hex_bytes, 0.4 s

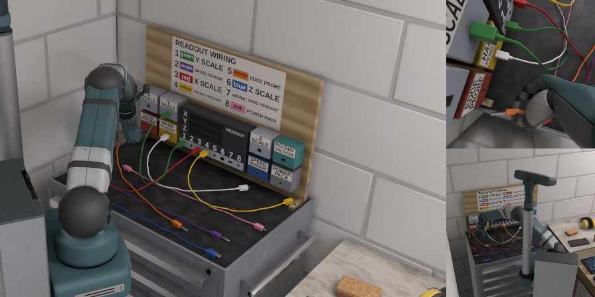R -244 1049 1974, -29 60 75, 39 79 -48, 0, tips 10 29 124, 22 47 120, 5 40 64. Base. Camera 1118, 3 48 88, 100 -6 0

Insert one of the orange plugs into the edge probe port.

92A8B48007EC86485EFFF800800800800800800800800800800800800
